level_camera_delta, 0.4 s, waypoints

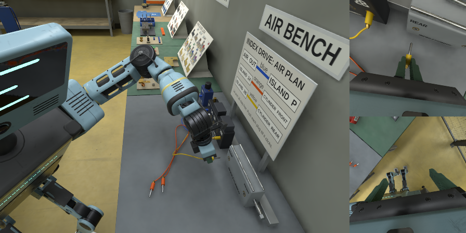R -257 295 -22, 0 100 0, -39 0 -92, 110. L 155 604 484, 32 94 8, 21 1 -98, 12. Base. Camera 672, 3 64 77, 100 -4 0

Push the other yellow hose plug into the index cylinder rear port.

R500500500 L524512498500508499488 B500500500
